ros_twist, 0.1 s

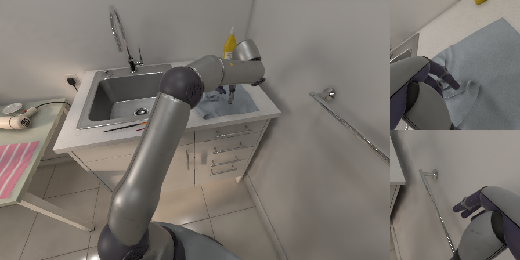R 395 -242 1225, 0 0 -100, 98 -20 0, 106, tips 16 -12 136, 28 115 137, 5 116 138, -18 116 134. L 653 193 978, -7 -8 -99, -60 -79 10, 44, tips 16 -6 137, 27 -96 139, 6 -36 98, -11 -31 88. Head 27 49. Camera 40 35 1442, 59 30 -75, 45 -89 0

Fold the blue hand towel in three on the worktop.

right_twist: {linear: {x: 0.000, y: 0.000, z: 0.000}, angular: {x: 0.00, y: 0.00, z: 0.00}}
right_gripper: {position: 0.106}
right_thumb: {thumb_x: 0.000, thumb_y: 0.000, thumb_z: 0.000}
right_index: {index_x: 0.000, index_y: 0.000, index_z: 0.000}
right_middle: {middle_x: 0.000, middle_y: 0.000, middle_z: 0.000}
right_ring: {ring_x: 0.000, ring_y: 0.000, ring_z: 0.000}
left_twist: {linear: {x: 0.077, y: 0.037, z: -0.012}, angular: {x: 0.16, y: -0.08, z: 0.65}}
left_gripper: {position: 0.030}
left_thumb: {thumb_x: 0.001, thumb_y: -0.027, thumb_z: 0.000}
left_index: {index_x: -0.003, index_y: 0.029, index_z: 0.000}
left_middle: {middle_x: 0.000, middle_y: 0.000, middle_z: 0.000}
left_ring: {ring_x: 0.000, ring_y: 0.000, ring_z: 0.000}
head: {pan: 0.00, tilt: 0.00}
